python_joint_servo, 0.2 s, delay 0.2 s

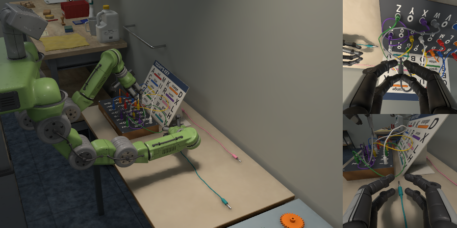R joints -1 30 31 31 99 -100 35, 662 46 75, 11 92 -37, 99 -11 0, 20, tips 18 -18 147, 18 18 147, -18 19 147, -18 -18 147. L joints 3 -13 85 68 53 -141 -32, 564 229 206, 50 6 -87, -12 99 0, 11, tips 18 15 147, 18 -13 147, -18 -5 147, -18 11 147. Torso joints 610. Base. Camera -60 -1360 1051, 40 78 -49, 89 -45 1
right.servo_j([-0.022, 0.515, 0.545, 0.533, 1.725, -1.746, 0.606])
right.gripper.move(0.020)
right.move_thumb(0.018, -0.018, 0.147)
right.move_index(0.018, 0.018, 0.147)
right.move_middle(-0.018, 0.019, 0.147)
right.move_ring(-0.018, -0.018, 0.147)
left.servo_j([0.044, -0.232, 1.490, 1.180, 0.917, -2.468, -0.559])
left.gripper.move(0.011)
left.move_thumb(0.018, 0.015, 0.147)
left.move_index(0.018, -0.013, 0.147)
left.move_middle(-0.018, -0.005, 0.147)
left.move_ring(-0.018, 0.011, 0.147)
torso.move(0.610)
base.move(0.000, 0.000, 0.000)

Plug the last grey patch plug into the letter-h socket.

right.servo_j([-0.022, 0.514, 0.545, 0.533, 1.724, -1.746, 0.606])
left.servo_j([0.091, -0.213, 1.291, 1.271, 0.873, -2.279, -0.803])
left.move_thumb(0.018, 0.014, 0.147)
left.move_index(0.018, -0.012, 0.147)
left.move_middle(-0.018, 0.006, 0.142)
left.move_ring(-0.018, 0.000, 0.142)
